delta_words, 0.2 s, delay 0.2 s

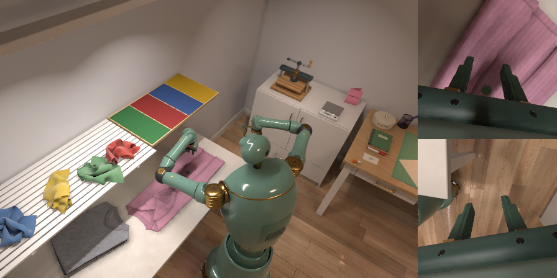R 414 1440 1422, 0 100 -1, 21 1 98, 44. L -20 1417 1298, 1 97 26, 98 5 -20, 44. Base. Camera 2302, 5 70 71, 100 -8 0

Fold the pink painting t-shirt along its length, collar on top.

R right 0 tipaway 0 L right 0 tipaway 0 B511501440
